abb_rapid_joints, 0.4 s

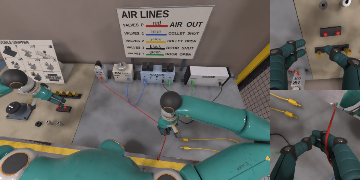R joints 85 87 -52 142 -69 97 139, 275 -251 108, -14 -8 -99, -47 88 0, 0, tips 0 -4 144, 12 2 146, -12 2 146. L joints 85 105 -49 132 -70 88 132, 348 321 164, 10 -1 -99, 16 99 1, 40, tips 0 29 145, 12 -28 147, -12 -28 146. Torso joints 449. Base. Camera 106 -171 732, 51 14 -85, 13 -99 -8
T_ROB_R: MoveAbsJ [85.4,86.8,-52.3,141.7,-68.7,97.0,138.9], vmax, fine, tool0;
T_ROB_R: g_MoveTo 0.0;
T_ROB_R: Set_thumb [0.0,-3.6,144.4];
T_ROB_R: Set_index [11.5,1.5,146.2];
T_ROB_R: Set_middle [-11.5,1.5,146.2];
T_ROB_L: MoveAbsJ [85.3,105.4,-49.3,132.0,-70.2,88.5,132.4], vmax, fine, tool0;
T_ROB_L: g_MoveTo 39.8;
T_ROB_L: Set_thumb [0.0,29.0,145.2];
T_ROB_L: Set_index [11.5,-27.9,146.6];
T_ROB_L: Set_middle [-11.5,-27.9,146.5];
Set_torso [449.4];
Set_base [0.0,0.0,0.0];

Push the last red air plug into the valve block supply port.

T_ROB_R: MoveAbsJ [86.5,87.1,-51.2,141.3,-66.8,97.7,138.3], vmax, fine, tool0;
T_ROB_R: Set_thumb [0.0,7.0,138.7];
T_ROB_R: Set_index [11.5,-6.8,142.2];
T_ROB_R: Set_middle [-11.5,-6.8,142.2];
T_ROB_L: g_MoveTo 39.7;
T_ROB_L: Set_thumb [0.0,29.1,145.2];
T_ROB_L: Set_index [11.5,-28.4,146.5];
T_ROB_L: Set_middle [-11.5,-27.6,146.4];
